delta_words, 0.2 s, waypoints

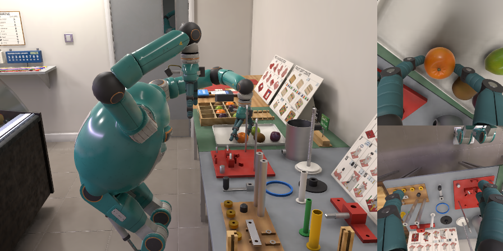R 2 321 1100, 0 100 0, 5 0 100, 126, tips 0 -75 146, 12 74 147, -12 74 147. L 247 589 1525, -1 100 0, 73 0 68, 82, tips 0 31 143, 12 -33 149, -12 -103 128. Base. Camera 629, -1 33 94, 100 2 0

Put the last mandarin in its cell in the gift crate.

L right 0 close 15t500493498i500508499m500500500 B500500500
